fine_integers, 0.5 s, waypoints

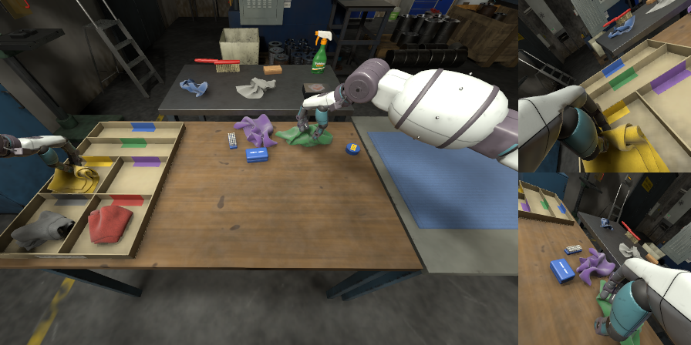R 777 -184 958, 0 1 -100, 82 57 1, 38, tips 21 29 153, 30 87 155, 5 87 154. L 679 685 872, 0 0 -100, -100 0 0, 5, tips 14 -46 152, 29 -70 154, 5 -74 155. Base. Head 0 50. Camera 205 0 1409, 64 0 -77, 0 -100 0
77695,-18370,95759,-14536,-27818,-145,3769,2090,2909,15303,2999,8707,15456,542,8729,15444,67943,68532,87235,22212,-22178,-33,542,1374,-4602,15172,2947,-6983,15364,528,-7386,15534,0,0,0,9,8794

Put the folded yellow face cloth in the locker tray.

77665,-18399,95662,-14530,-27809,-138,3785,2106,2942,15307,2995,8699,15453,545,8735,15440,70513,68525,84472,22255,-22178,-32,0,2384,-7181,14207,2899,-5397,14695,609,-6177,15007,4,3,0,-12,8781
